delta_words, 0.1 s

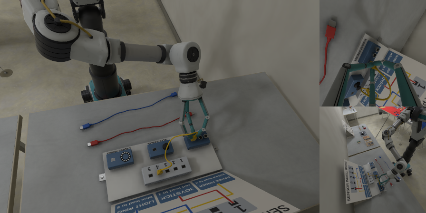R 185 630 280, 22 76 -62, 16 -65 -74, 5, tips 0 -2 196, 7 3 199, -16 7 198. Camera 1503, 7 84 53, 100 -9 0

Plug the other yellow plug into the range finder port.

R left 1 down 5 tipaway 0 open 7t500510496i476489488m524489490
